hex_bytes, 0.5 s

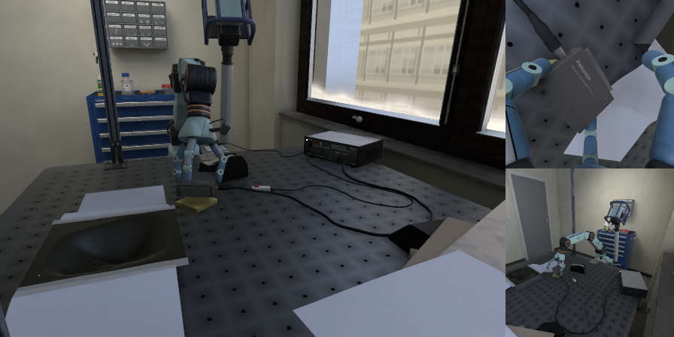R -142 262 748, -3 92 -39, -90 -19 -38, 111, tips 0 -57 145, 63 36 147, -51 32 146. Camera 338, 0 30 95, 100 0 0

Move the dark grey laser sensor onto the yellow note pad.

7EB7F386380B802821530800800800800800800800800800
